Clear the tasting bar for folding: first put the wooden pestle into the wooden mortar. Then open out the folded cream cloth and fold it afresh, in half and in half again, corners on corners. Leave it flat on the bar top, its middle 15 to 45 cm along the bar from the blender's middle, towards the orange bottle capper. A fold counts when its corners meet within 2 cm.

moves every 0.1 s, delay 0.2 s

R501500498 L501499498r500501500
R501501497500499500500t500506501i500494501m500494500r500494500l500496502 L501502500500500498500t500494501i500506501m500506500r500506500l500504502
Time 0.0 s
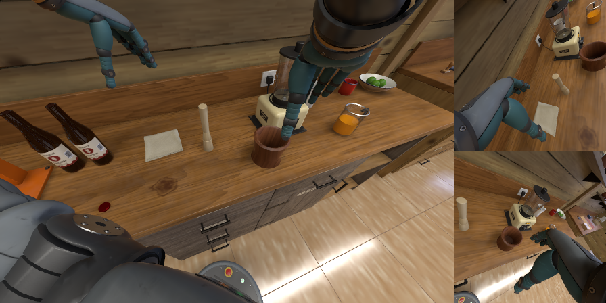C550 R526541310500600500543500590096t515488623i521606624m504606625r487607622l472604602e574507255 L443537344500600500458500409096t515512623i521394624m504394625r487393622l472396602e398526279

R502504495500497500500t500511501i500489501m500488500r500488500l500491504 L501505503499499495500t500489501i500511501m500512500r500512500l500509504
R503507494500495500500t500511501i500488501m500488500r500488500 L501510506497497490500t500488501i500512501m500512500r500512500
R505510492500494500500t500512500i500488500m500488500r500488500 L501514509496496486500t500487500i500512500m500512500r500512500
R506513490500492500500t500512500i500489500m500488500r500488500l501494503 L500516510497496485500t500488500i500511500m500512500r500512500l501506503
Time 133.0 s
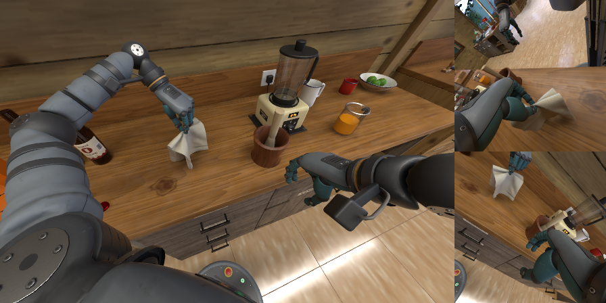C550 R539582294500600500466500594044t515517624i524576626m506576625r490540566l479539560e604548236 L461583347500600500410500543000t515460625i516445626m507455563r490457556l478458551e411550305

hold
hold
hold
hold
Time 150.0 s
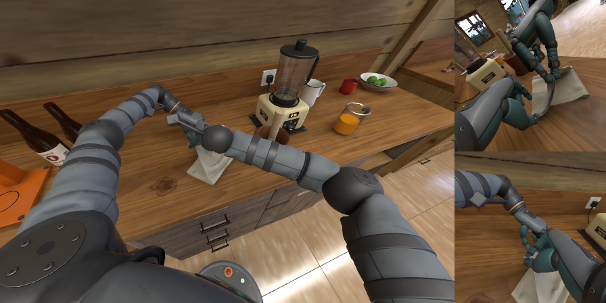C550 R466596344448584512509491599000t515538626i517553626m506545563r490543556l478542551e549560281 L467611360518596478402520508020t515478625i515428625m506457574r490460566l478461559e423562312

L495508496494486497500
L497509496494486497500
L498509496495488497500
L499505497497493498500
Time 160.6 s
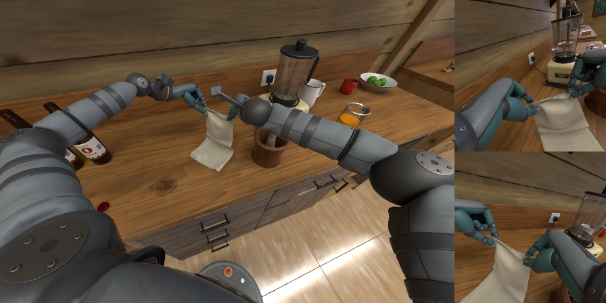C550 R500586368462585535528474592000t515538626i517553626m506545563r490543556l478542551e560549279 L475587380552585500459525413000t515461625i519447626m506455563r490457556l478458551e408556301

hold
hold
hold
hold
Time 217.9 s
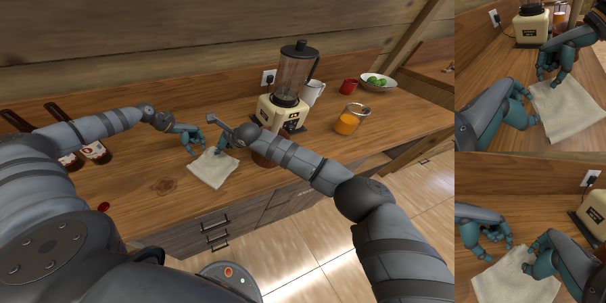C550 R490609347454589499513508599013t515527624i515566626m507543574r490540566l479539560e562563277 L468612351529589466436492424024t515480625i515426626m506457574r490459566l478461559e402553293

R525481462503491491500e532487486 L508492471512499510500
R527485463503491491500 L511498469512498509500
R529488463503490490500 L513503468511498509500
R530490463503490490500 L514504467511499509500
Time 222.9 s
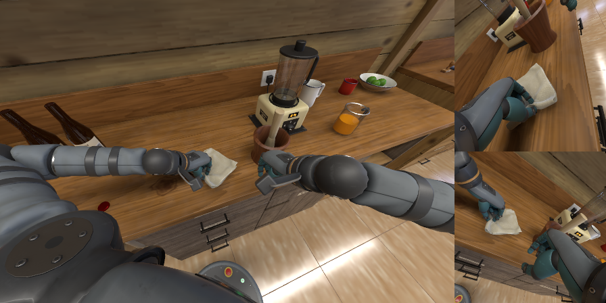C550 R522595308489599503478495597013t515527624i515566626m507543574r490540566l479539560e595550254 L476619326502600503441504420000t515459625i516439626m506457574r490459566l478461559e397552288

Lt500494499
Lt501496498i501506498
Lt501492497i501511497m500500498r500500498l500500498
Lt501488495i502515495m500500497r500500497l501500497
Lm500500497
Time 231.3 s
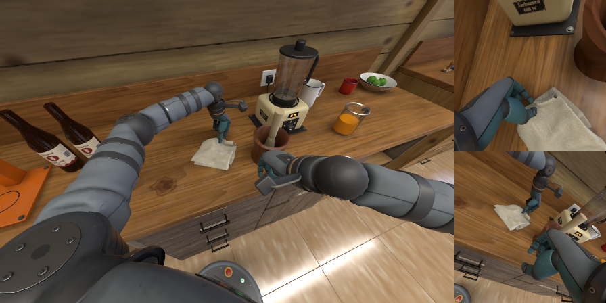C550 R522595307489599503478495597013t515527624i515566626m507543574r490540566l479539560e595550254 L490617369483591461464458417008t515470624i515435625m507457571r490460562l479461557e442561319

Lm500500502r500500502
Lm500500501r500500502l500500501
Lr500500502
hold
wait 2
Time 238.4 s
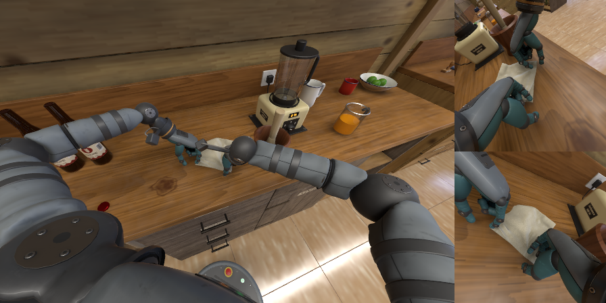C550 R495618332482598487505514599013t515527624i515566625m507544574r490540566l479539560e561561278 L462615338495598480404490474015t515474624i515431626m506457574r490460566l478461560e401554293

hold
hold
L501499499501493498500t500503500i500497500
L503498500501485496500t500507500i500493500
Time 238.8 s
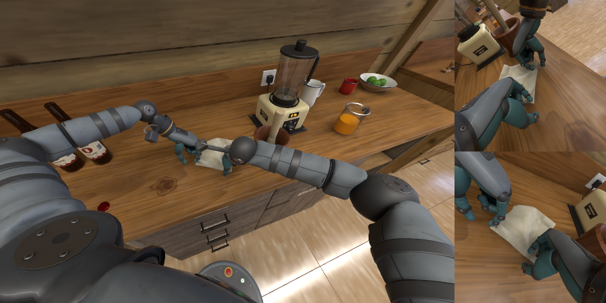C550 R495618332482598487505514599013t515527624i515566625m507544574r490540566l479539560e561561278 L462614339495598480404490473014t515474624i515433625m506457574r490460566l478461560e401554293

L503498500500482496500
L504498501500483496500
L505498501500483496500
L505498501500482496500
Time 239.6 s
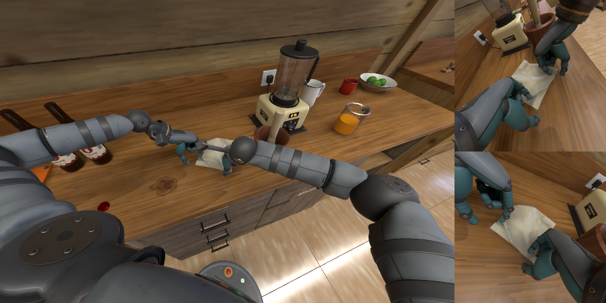C550 R495618332482598487505514599013t515527624i515567625m507544574r490540566l479539560e561561278 L466613340515597483427500432024t515480624i515426625m506457574r490460566l478461560e396550285

L505498500500482496500
L505498500500482496500
L505499500500483496500
L504499500500486497500
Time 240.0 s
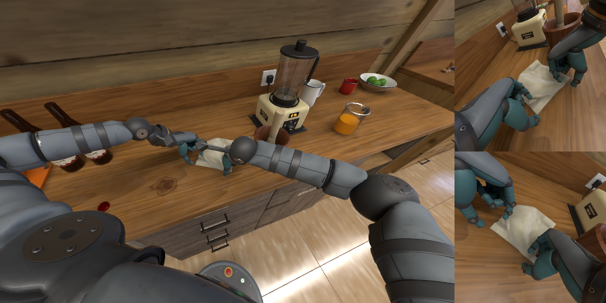C550 R495618332482598487505514599013t515527624i515567625m507544574r490540566l479539560e561561278 L468612342525596488447503415024t515480624i515426625m506457574r490460566l478461560e395548283

L503499500500492498500
hold
hold
hold
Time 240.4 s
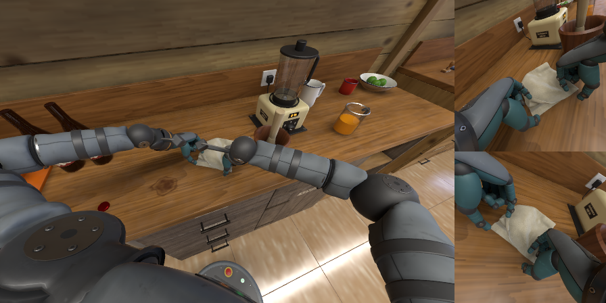C550 R495618332482598487505514599013t515527624i515567625m507544574r490540566l479539560e561561278 L469612342530595493462505408024t515480624i515426625m506457574r490460566l478461560e395548283

Ri500500501
hold
L502505499
L503513499
L503514499
Ri500501500 L502511499
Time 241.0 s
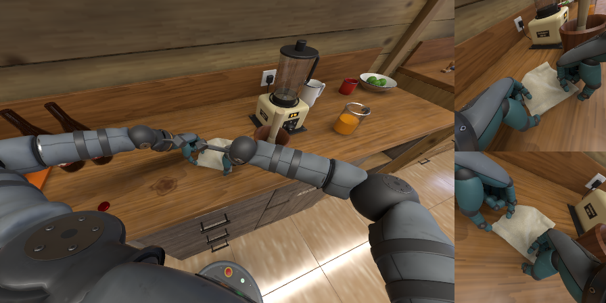C550 R495618332482598487505514599013t515527624i515566626m507544574r490540566l479539560e561561278 L470615343530595493462505408024t515480624i515426625m506457574r490460566l478461560e396549284

L501508499
L501507498
Ri499502499 L501504498
hold
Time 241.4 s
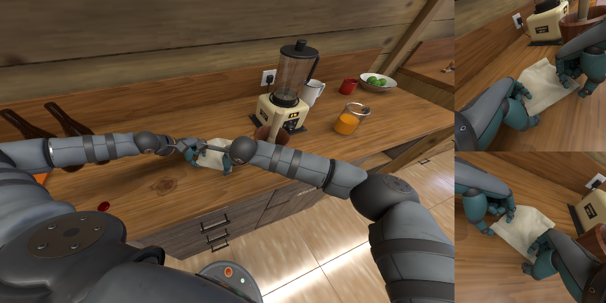C550 R495618332482598487505514599013t515527624i515566626m507544574r490540566l479539560e561561278 L470619343531595493462505408024t515481624i515426625m506457574r490460566l478461560e396551285

hold
hold
R501495499 Lt500498500
R501490499 Lt500494500i500504500
R501487499i500500501
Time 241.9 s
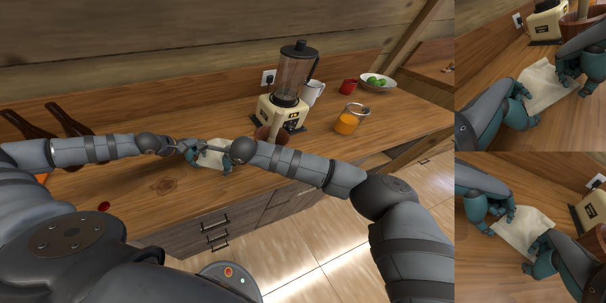C550 R495618332482598487505514599013t515527624i515567625m507544575r490540566l479539560e561561278 L471619343530595493462505408024t515480624i515426625m506457574r490460566l478461560e396551286

R502488499502501501500i500499501 Li500504500
R503490500507503503500i500499500 L500502499t500495500i500504500
R504493500511504504500 Li500504500
R505495500512504505500 Lt500495500i500504500
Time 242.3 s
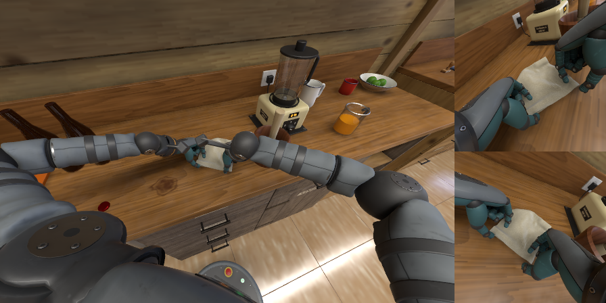C550 R496612333479598495508507599013t515527624i515567626m507543574r490540566l479539560e563559278 L471619343530595493462505408018t516477625i515430625m506457574r490460566l478461560e396551286

R505495500511504505500 Lt499494500i499504500
R503497499507503503500 Li500504500
Lt499493499i500505500
Lt499493499i500505500
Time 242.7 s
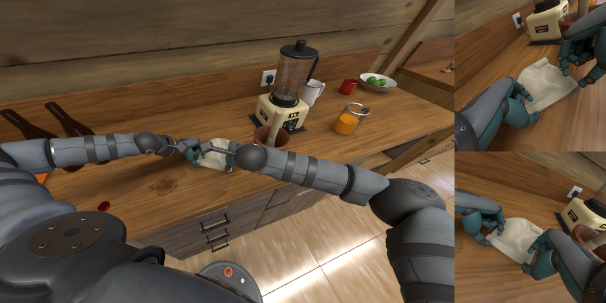C550 R497611334474596508512495599013t515527624i515566625m507543574r490540566l479539560e568561276 L470619343530595492462505408014t516474625i515434625m506457574r490460566l478461560e396551286

Lt499493499i500505500
Li501506500
Lt499496500i501506500
Lt499496500i501506500
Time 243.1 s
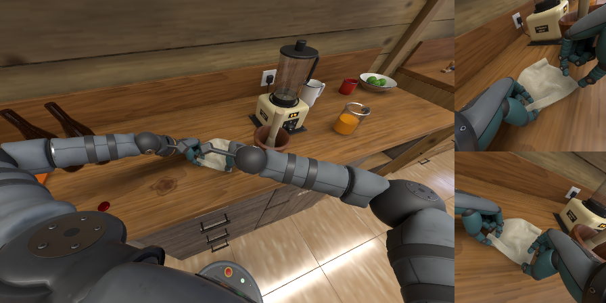C550 R497611334474596508513495599013t515527624i515566625m507543574r490540566l479539560e568561276 L470619343531595493462505408004t516467624i516440626m506457574r490460566l478461560e396551286

Lt499496500i500506500
Lt499495500i500506500
Lt500495500i501507499
Lt499494500i501508498
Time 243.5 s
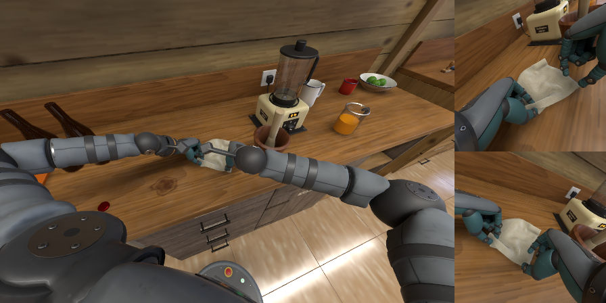C550 R497611333474596508513495599013t515527624i515566625m507543574r490540566l479539560e568561276 L470619343531595493462505408000t515464625i516445627m506457574r490460566l478461560e396551286

L500502498t500493499
Lt500494498i501507498
Rt500497500i500503500 Lt500490496i502512496m500500498r500500498l501500498
R500502499t500492500i500508500 Lt501485495i503516494m500500497r500500497
R500504500 Lm500500497l501500497
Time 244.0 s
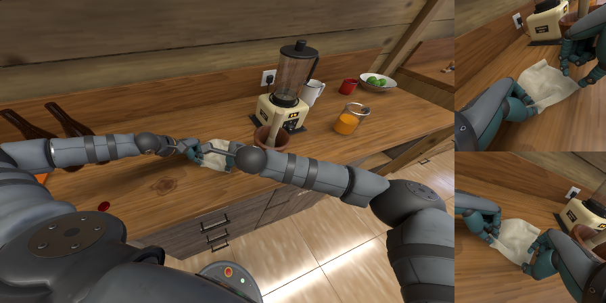C550 R497611334474596508513495599014t515527624i515567625m507544574r490540566l479539560e568561276 L470619343531595493462505408000t516463625i516447626m506457574r490460565l479461559e396551286

R501505500 Lm500500497r500500497
R501505499 Lm500500497r500500497l501500497
R500505499 Lm500500497
R500505500 Lm500500497r500500497l500499498
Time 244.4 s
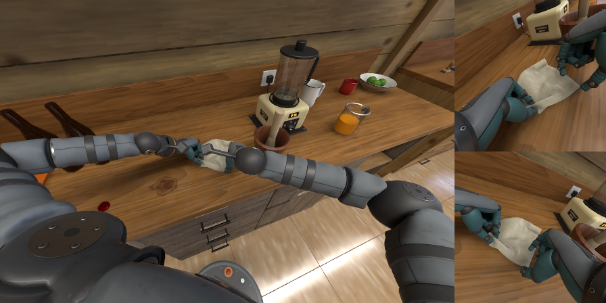C550 R497613334474596508513495599025t515519624i515574625m507544574r490540566l479539560e568562276 L470619343530595493462505408000t516463625i517447626m506457570r490460562l479461556e396551286

R500504500 Lm500500497l500500498
R501504499 Lm500500497r500499497l500500498
R501505499 Lm501500497l500499498
R501506499 Lr500499498
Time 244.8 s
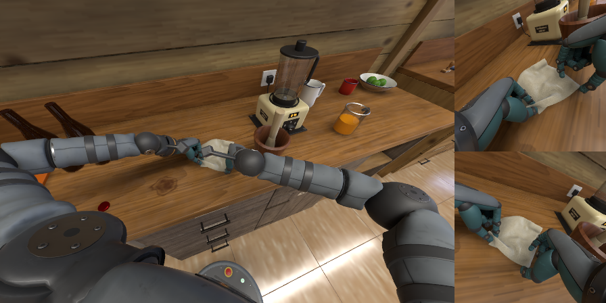C550 R497615334474596508513495599025t515519624i515574625m507544574r490540566l479539560e568563275 L470619343530595493462505408000t516463625i517447626m506457566r490460559l479461553e396551286

R500506499 Lm500499498r500499499l500499499
R500505498 Lr500499499l500499499
R500505498 Lm500499499r500499499
R500505499 Lr500499499l500499499
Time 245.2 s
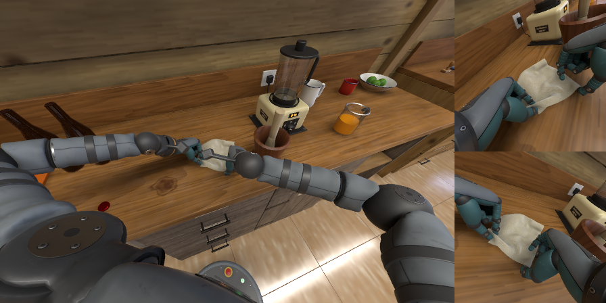C550 R497618334474596508513495599025t515519624i515574625m507544574r490540566l479539560e567565275 L470619343530595493462505408000t516463625i517447626m506456563r490458557l478459552e396551286

R500503499 Lr499499499
hold
hold
R501503498503500500500t500504500i500497500 Lr500499500
R501503498505500500500t500506500i500496500
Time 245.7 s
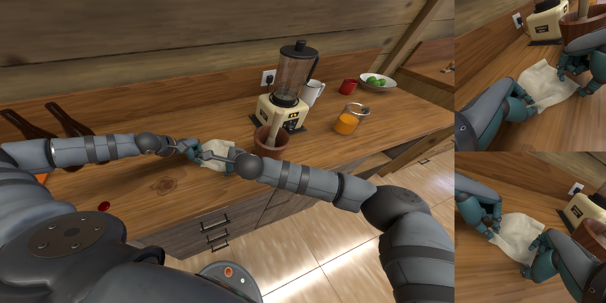C550 R497619335474596508513495599025t515519624i515574625m507544574r490540566l479539560e567565275 L470619343530595493462505408000t516462625i517447626m507455563r490457556l478458551e396551286

Rt500506500i500495500
Ri500496500
Rt500505500i500496500
Rt500505500i500496500
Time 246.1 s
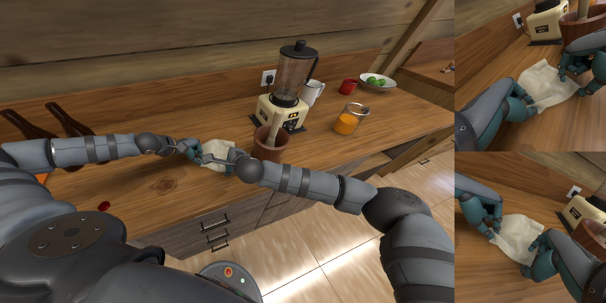C550 R497618335473596512512491599020t515521625i515570625m507543574r490540566l479539560e568566275 L470619343530595493462505408000t516462625i517447626m507455563r490457556l478458551e396551286

Rt500506500i500495500
Rt500506500i500495500
Rt499506500i500495500
Rt499507499i500495500
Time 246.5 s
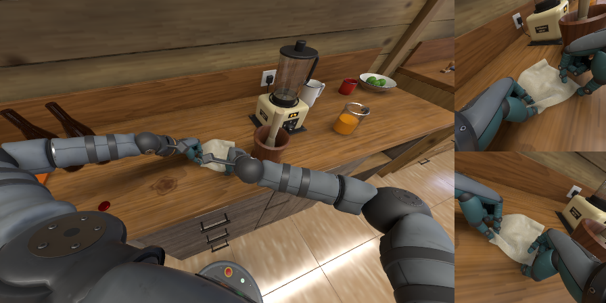C550 R497618335473596512512491599016t515524625i515565625m507543574r490540566l479539560e568566275 L470619343530595493462505408000t516462625i517447626m507455563r490457556l478458551e396551286

Rt499507499i500495500
Rt500507499i501495500
Rt499505500i500495500
Rt499505500i501495500
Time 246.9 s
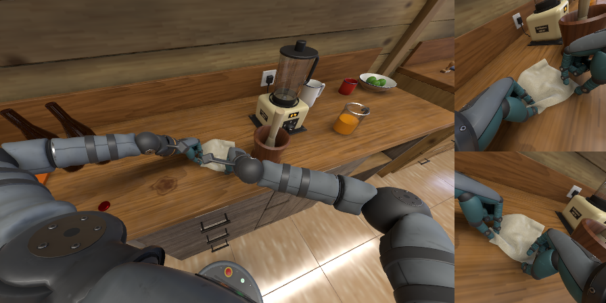C550 R497619335473596512512491599006t516530624i516559626m507543574r490540566l479539560e568566275 L470619343531595493462505408000t516462625i517447626m507455563r490457556l478458551e396551286

Rt499505500i501495500
Rt499506500i501494500
Rt499506499i501495499
Rt499507499i501494498
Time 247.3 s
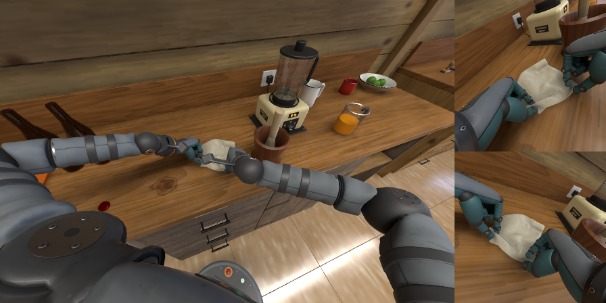C550 R497619335473596512512491599000t516533625i517554626m507543574r490540566l479539560e568566275 L470619343530595493462505408000t516462625i517447626m507455563r490457556l478458551e396551286

Rt498507500
Rt499506498i501495498r500501499
Rt499512496i501490496m500500498r500501498l500500498
Rt500517494i502486494m500500497r500500497l501500497
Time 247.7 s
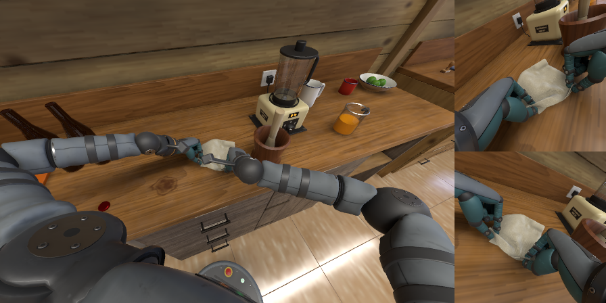C550 R497619335473596512512491599000t516535626i517550625m506543574r490540566l479539560e568566275 L470619343530595493462505408000t516462625i517447626m507455563r490457556l478458551e396551286

Rm500500497r500500497
Rm500500497r500500497l501501497
R502498499m500500497r500500497 L501497499
R502491500m500500497r500500497l500500498 L501490500
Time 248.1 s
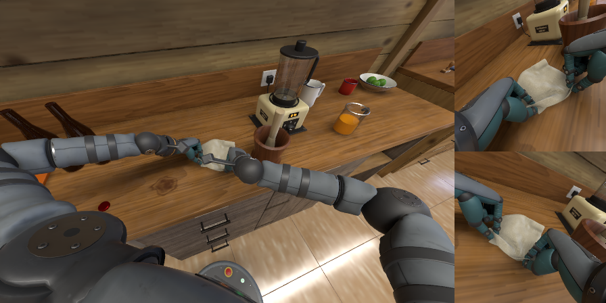C550 R497619335473596513512490599000t516534625i517548625m507544571r490540563l479539557e568566275 L470619343530595493462505408000t516462625i517447626m507455563r490457556l478458551e396551286

R501483502t500517495i502488495m500500497r500500497l500500498 L501483502t500488496i501513495
R500480501t500514496i501492497m500500497l500500498 L501479501t499492498i500510497
R500480501t500512497i501494498m500500497r499501498l500501498 L501479501m500500502r500501502l501501502
R501481502m500501498l500501499 L500482501m500500503
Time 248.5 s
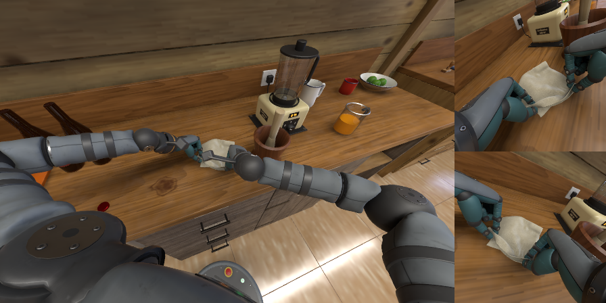C550 R497613335474596513513491599000t516534626i518548624m507544567r491540559l479540554e568563275 L471613344530595493462505408000t515462625i516446626m507455563r490457556l478458551e396549285

R501487501t500512497m500501500r499501500l500501500 L501488501r500501502l501501502
Rm500500501l500500501 L501495500t500492497r500501502
Lm500501501l500500501
hold
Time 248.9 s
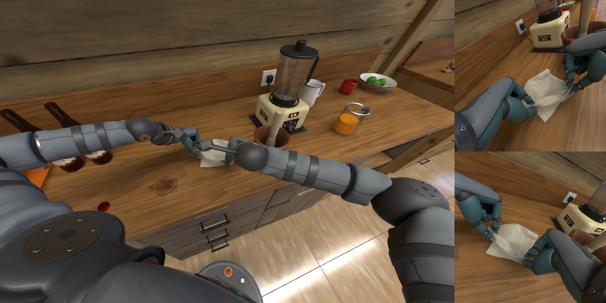C550 R497608336474596512513491599000t516535626i518549625m507544566r490541558l478541553e568560276 L471608345530595493462505408000t515463625i516446626m507455566r490458558l479459553e396549284

R500499499
R501492501501500500500 L501492500501499500500
R502483504502499500500 L501482503502499499500
R502474507502499500500 L501473506504499499500
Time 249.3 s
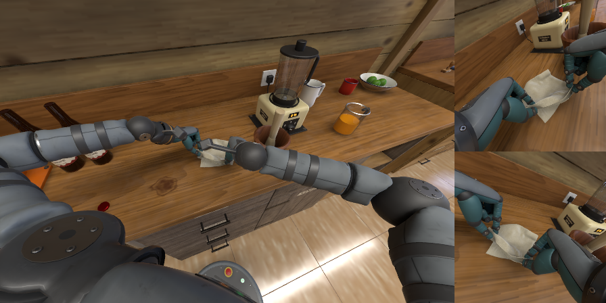C550 R497606337474596513513490599000t516535626i518549625m507544566r490541559l478541553e568559276 L471606345530595493462506407000t515463625i516447626m507456566r490459559l478459554e395548284

R503467509503499500500 L502467508504499499500
R503464510503499500500m500500501r500500501e498486502 L502465508504499499500
R503464511503499501500 L502464508505499499500
R502464508503498501500 L502464506505498499500
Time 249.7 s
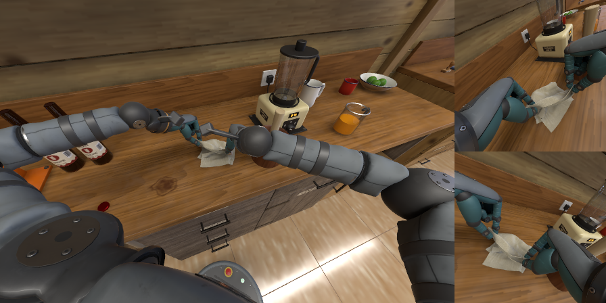C550 R498593341474595516511486598000t516535626i518549625m507544566r490541559l478541553e568552276 L471593349532595499464511407000t515463625i516447626m507456566r490459559l478459554e395547283

R501463504504498500500 L501463502504498499500
R500463498504499500500 L499463496504499499500
R498463492503499500500 L497463491503499499500
R496463488503499500500 L496464487503499499500e497499495
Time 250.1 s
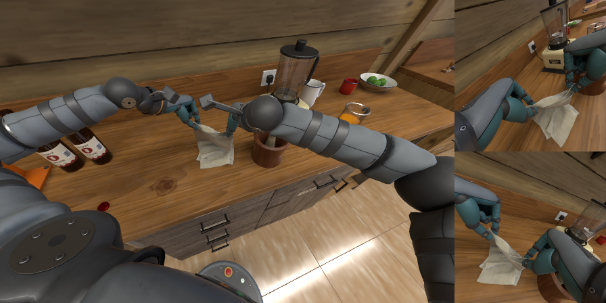C550 R498577344473594520509481598000t516535626i518549625m507544567r490541560l478540554e568545276 L471577351533594506466518408000t515463625i516447626m507456566r490459559l478459554e395547283

R496465486503499500500 L496465484503499499500e497500495
R496466484503499500500 L495465484503499499500e498501496
R496466484502499500500 L495466484502499499500
R495467483502499500500 L495467482502499499500
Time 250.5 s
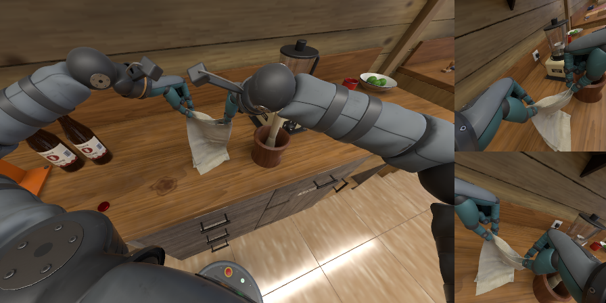C550 R496561339472593524507477597000t516535626i518549625m507544567r490541560l478540554e569536275 L469561345535593511468523408000t515463625i516447626m507456566r490459559l478459554e394546280

R494468481503499500500 L495468480502499499500
R494471477502499500500 L494471476502500500500
R493475473 L493475472
R493480473 L494480473
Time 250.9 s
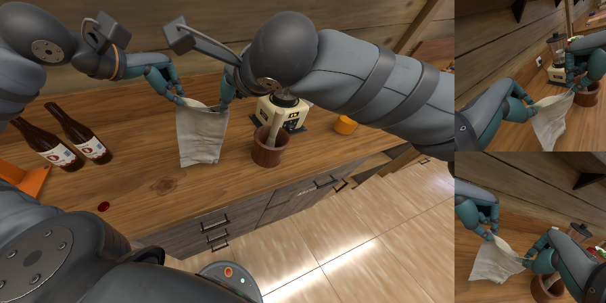C550 R494548331472592527506474596000t516535626i518549625m507544567r490541560l478540554e568528273 L466548337536592515470526408000t515463625i516447626m507456566r490459559l478459554e393546278

R494485477 L495485478t500490497i502511496
R497492486 L497491486m500499499r500499499l501500499
R500497494 Lt500491498i501509497
Lm499500500l501500500
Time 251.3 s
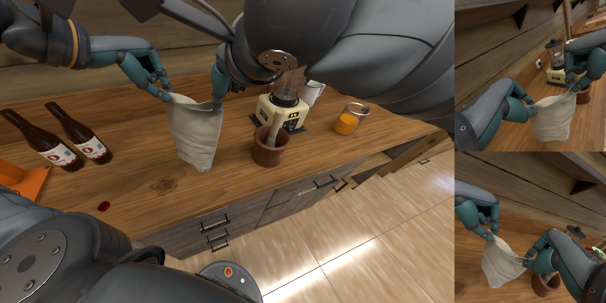C550 R491541322472592527506474596000t516535626i518549625m507544567r490541560l478540554e567523271 L464541328535592515470526408000t515463625i516447626m507456566r490458559l478459553e393546277

Lm500500501
Lr500501501l500500501
L500499498i502510497m500500501
hold
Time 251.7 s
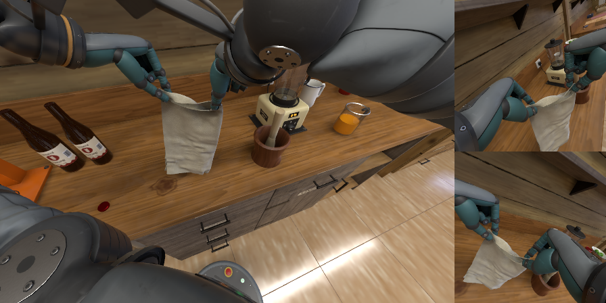C550 R491541322472592526506474596000t516535626i518549625m507544567r490541560l478540554e567523271 L464541328535592514469526408000t515462625i516446626m507456566r490458559l479459553e392546277

hold
hold
hold
Lt500492497
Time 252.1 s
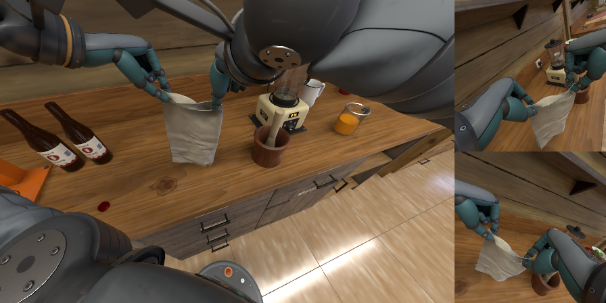C550 R491541322472592526506474596000t516535626i518549625m507544567r490541560l478540554e567523271 L464541328535592514470526408000t515463625i517447626m506456567r490459560l478460554e392546276

hold
hold
hold
hold
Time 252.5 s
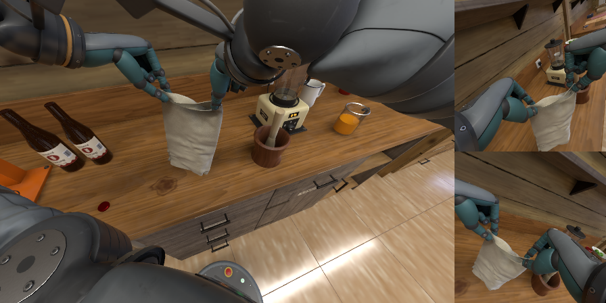C550 R491541322472592526506474596000t516535626i518549625m507544567r490541560l478540554e567523271 L464541328535592514470526408000t516463625i517448626m506456567r490459560l478460554e392546277

hold
hold
hold
hold
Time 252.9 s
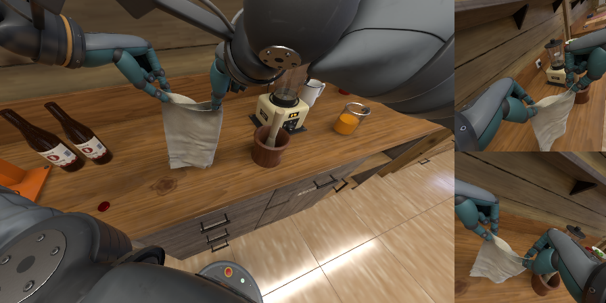C550 R491541322472592526506474596000t516535626i518549625m507544567r490541560l478540554e567523271 L464541328535592514470526408000t516464625i517448626m506456567r490459560l478460554e392546277

hold
hold
hold
hold
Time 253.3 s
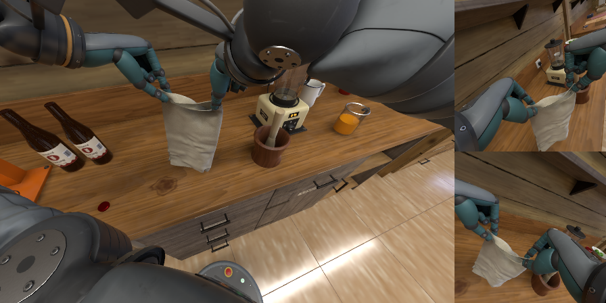C550 R491541322472592526506474596000t516535626i518549625m507544567r490541560l478540554e567523271 L464541328535592514470526408000t516464625i517448626m506456567r490459560l478460554e392546277

hold
hold
hold
hold
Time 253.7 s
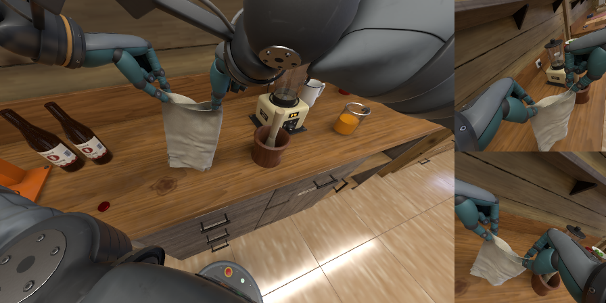C550 R491541322472592526506474596000t516535626i518549625m507544567r490541560l478540554e567523271 L464541328535592514470526408000t516464625i517448626m506456567r490459560l478460554e392546277

hold
hold
hold
hold
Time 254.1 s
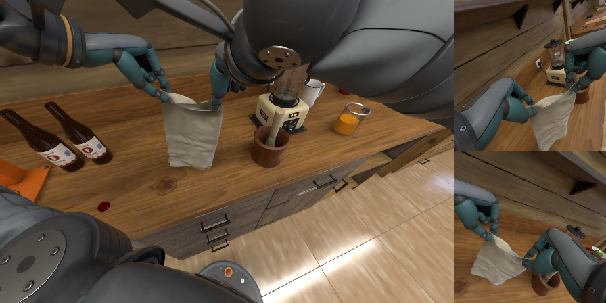C550 R491541322472592526506474596000t516535626i518549625m507544567r490541560l478540554e567523271 L464541328535592514470526408000t516464625i517448626m506456567r490459560l478460554e392546277

hold
hold
R501502498 L501504498
R501504497500501500500 L502509498500501500500
R501505497 L503512498
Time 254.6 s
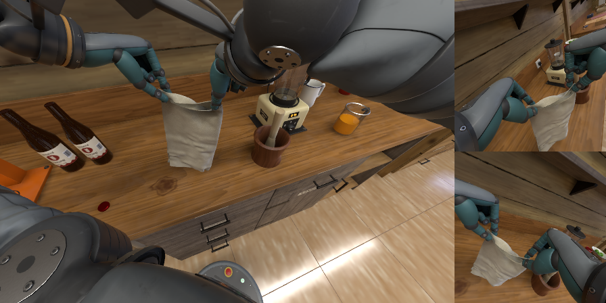C550 R491541322472592526506474596000t516535626i518549625m507544567r490541560l478540554e567523271 L464542328535592514470526408000t516464625i517448626m506456567r490459560l478460554e392546276

R501505497500501500500 L503512498500501500500
R501505498500502500500 L503512499500502500500
R502506499 L503512500
R502509502500501500500 L503514503500501500500
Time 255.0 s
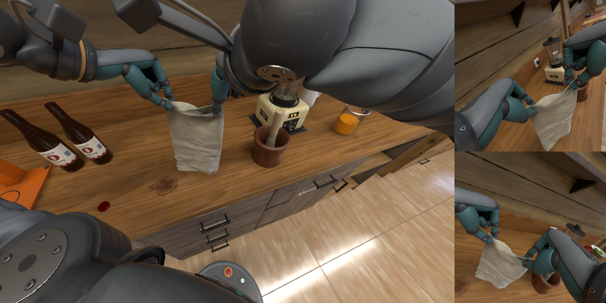C550 R492544321473592527508474596000t516535626i518549625m507544567r490541560l478540554e567524271 L465547328536592513467526409000t516464625i517448626m506456567r490459560l478460554e391546271

R503511506 L504515507
R505513510501501500500 L505515511500501500500
R506515513501502500500 L505515514
R505515514 L506515516501501500500
